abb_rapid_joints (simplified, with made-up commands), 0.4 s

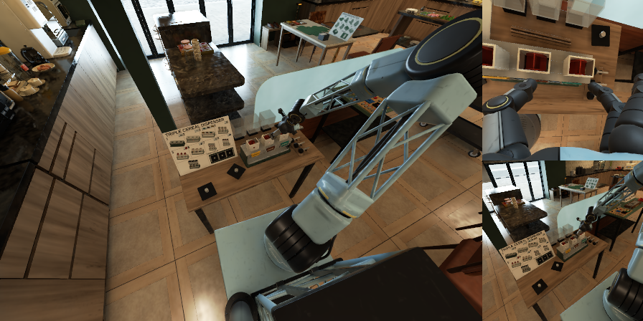R joints 71 39 51 123 100 -20 -61, 643 -283 228, 43 -8 -90, 17 -97 17, 98, tips 0 -61 177, 30 125 157, 0 60 178, -30 125 157. Torso joints 555. Base. Camera 10 181 938, 57 -18 -80, -30 -96 0
MoveAbsJ [70.6,38.8,51.0,123.1,100.5,-20.1,-60.5], v10, fine, tool0;
g_MoveTo 98.5;
Set_thumb [0.0,-61.5,176.6];
Set_index [30.3,124.6,156.7];
Set_middle [0.0,60.3,178.4];
Set_ring [-30.3,124.7,157.0];
Set_torso [555.2];
Set_base [0.0,0.0,0.0];

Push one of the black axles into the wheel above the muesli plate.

MoveAbsJ [74.4,45.3,54.6,116.2,112.0,-30.2,-76.9], v150, fine, tool0;
g_MoveTo 107.8;
Set_thumb [0.0,-66.7,176.1];
Set_middle [0.0,64.6,178.4];
Set_ring [-30.3,123.8,157.6];
